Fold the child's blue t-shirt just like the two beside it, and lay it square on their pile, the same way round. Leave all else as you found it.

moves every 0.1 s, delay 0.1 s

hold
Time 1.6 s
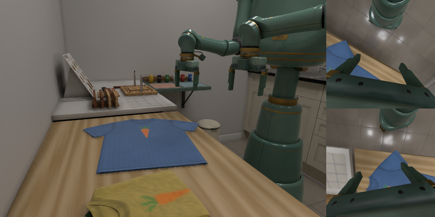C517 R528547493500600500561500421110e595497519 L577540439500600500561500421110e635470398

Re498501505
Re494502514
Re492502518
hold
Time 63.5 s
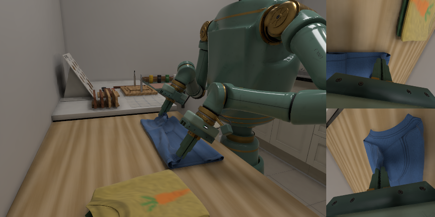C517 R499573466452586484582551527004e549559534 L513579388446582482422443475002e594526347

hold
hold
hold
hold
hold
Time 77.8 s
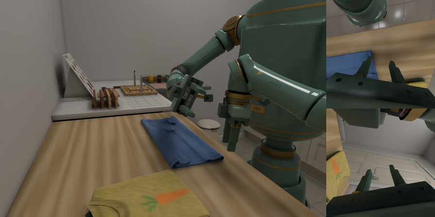C517 R523532368522498403553416514050e519529494 L548569386492600497493497400049e594531330

R522511514501471543500e482475493
R519517518502470544500e482474492
R515521522503469545500e485476490
R508526525503468545500
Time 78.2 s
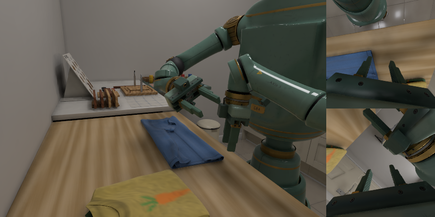C517 R531539376555524420581462544050e513520491 L548569386492600497493497400049e594531330

R499528527504468544500
R491527528505468543500e489478487
R483524528506468542500e491479487
R476521528507469539500e492480487
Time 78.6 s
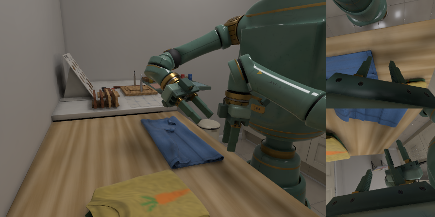C517 R527550387558564450561506579050e509511486 L548569386492600497493497400049e594531330

R469516527508472536500e493480489
R464510525509474532500e494481490
R462504524510476529500e495482490
R463500521510480526500e496484492
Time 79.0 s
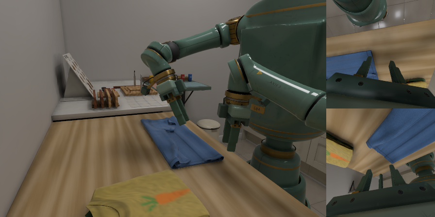C517 R513555398535591477520517597050e507504482 L548569386492600497493497400049e593531330

R465497519510483523500e497486493
R469494516509485519500e498488494
R473493513508487516500e498489494
R478493510507490513500e499492495
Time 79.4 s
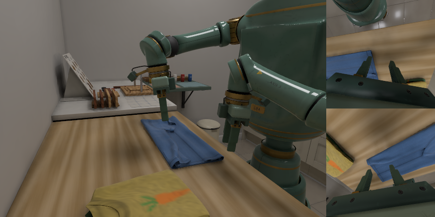C517 R499554405510599494493507600050e506499480 L548569386492600497493497400049e594531330

R483493507505494510500
R489495505503496506500
R495497503502498503500
hold
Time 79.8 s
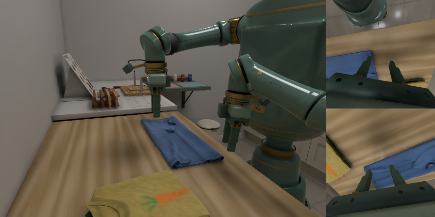C517 R494552407501600499486501599050e505497479 L548569386492600497493497400049e594531330

hold
hold
R509508490500497500500 L497500509500494500500
R518517480500494500500 L493501518501487499500
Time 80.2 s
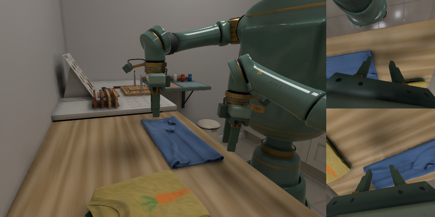C517 R495553406500600500485500599050e506497477 L548569388492600497496497400049e592531331

R521521478500493499500 L492502521502485498500
R520521481500493499500 L492504520502486498500
R518520483500494500500 L493504518501487499500
R515520485500495500500 L494505516501489499500e492505515
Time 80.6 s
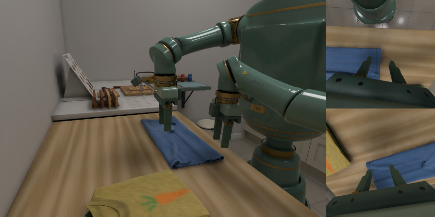C517 R503561398501600500476500597050e508502471 L544571395495600498515499401049e587530336

R513520488499496500500 L495506514501491499500
R512520490499497500500 L497508511501492500500
R508520492500498500500 L498508508501494500500
R505521494500498500500 L499509505501496500500
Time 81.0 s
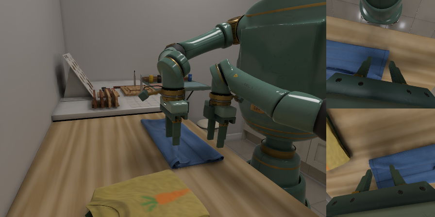C517 R508570393502600500471500596050e512508466 L542574400497600498529499404049e584532342

R503521496 L499510503
R501520499 L500512501
R500520501 L500515500
R500519501 L500517499
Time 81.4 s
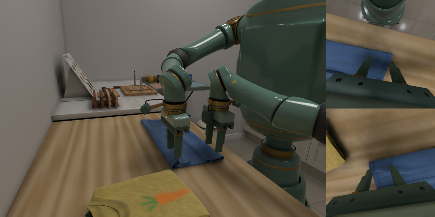C517 R509579392502600500469500595050e515513463 L542579401497600499531500405049e585535344

R501515500 L500515500
R500511500 L500511500
R500507500 L501507500
R500505500 L501505500e504505503
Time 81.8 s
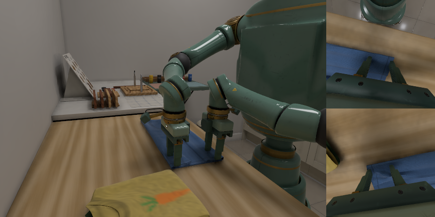C517 R509585392502600500469500595050e517516462 L542585401497600499531500405049e588538345

R500504500 L500504500
R500504501 L501504500
hold
hold
R500504500501500500494 L500504500500500500494
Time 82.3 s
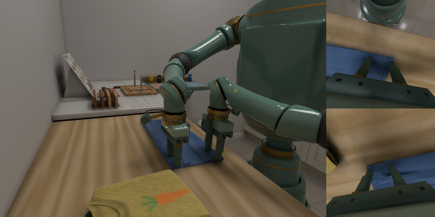C517 R509586392502600500469501595050e517517462 L542585401496600499531500405050e589539346

R500505500501500500490 L500504500500500500490
hold
R500505502500500500493 L501504500501500499493
hold
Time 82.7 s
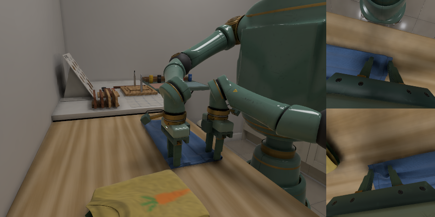C517 R509586392502600500469500595040e517517462 L542585401496600498531500405040e589539346

R500505502501500500495 L501504500500500500495
hold
R500505501501500500494 L501504500500500500495
hold
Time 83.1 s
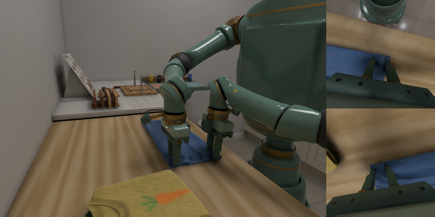C517 R509586392502600500469501595024e517517462 L542585401496600498530500405025e589539346

R500505502501500500495 L500504500501500499494
hold
R500505502500500500494 L500504500500499500494
hold
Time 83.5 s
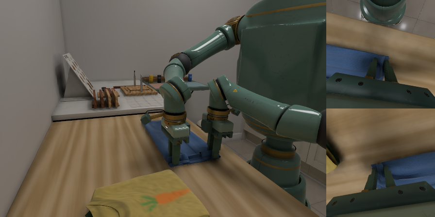C517 R509586391502600500469501595020e517517462 L542585401497600499530500405020e589539346

R500505502501500500494 L501504500500500500495
hold
R500505501501500500497 L501504499500500499495
hold
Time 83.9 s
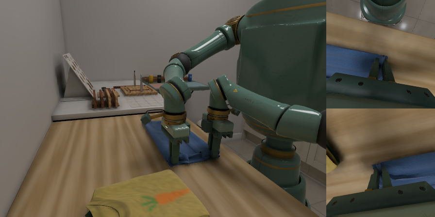C517 R509586392501600500469501595007e517517462 L542585401496600499531500405009e589539346

hold
hold
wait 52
R499499503 L500499501
R499492505500500500500 L500494502
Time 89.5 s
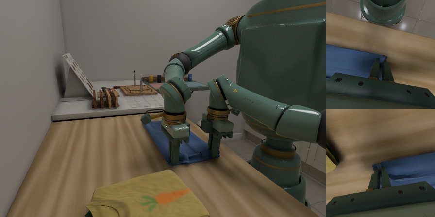C517 R509585392502600500469500595006e517517463 L542585401497600499531500405008e588539346

R498486505 L499488504499500500500
R499482505499500499500 L499482506
R499480507499500499500 L499479507498500500500
R498480508498500499500 L499480507498500499500
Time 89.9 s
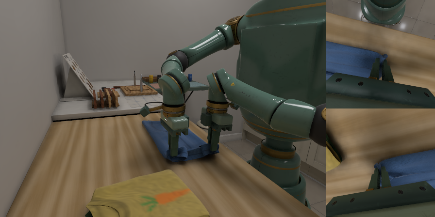C517 R508578394502600499469502595006e514514467 L541578403497600497531498405008e583535346

R497478509 L498479509498500499500
R497477511498500499500 L498478511498500499500e481484507
R496476512498500499500 L497476513498500499500e478481510
R496476514497500499500 L496476515497500499500e476477512
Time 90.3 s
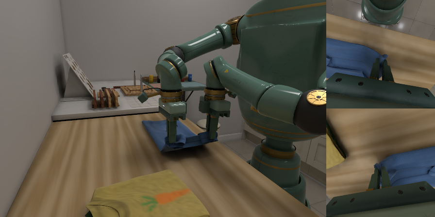C517 R507570398503600496469505595006e511511471 L540570407498600495531496405008e577530348

R496477515497500499500 L496477516496500499500e475474514
R496478517497500499500 L496477517496500498500e474469514
R496479518497500499500 L495478518497500498500e474465515
R496481519497500498500 L494480518497500499500
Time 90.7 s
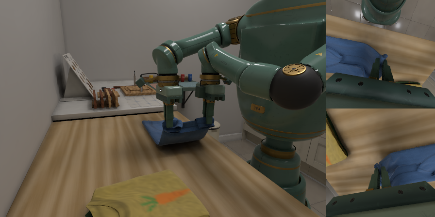C517 R504559406504599490469511595006e507505483 L537559415500599489531490405008e564515354

R495483519497500498500 L495482518496500499500
R495484519496500499500 L495485519496500499500
R495486518497500499500 L495487519497500499500
R494488517497500499500 L495488519498500499500e489477521
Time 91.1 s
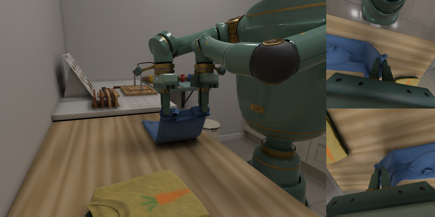C517 R502552414506599485470516594006e506502494 L535552423502599484530484406008e557505364

R495491515497500499500 L496490516498500499500
R496493513498500499500 L497492513498500499500
R498496508 L499496508
hold
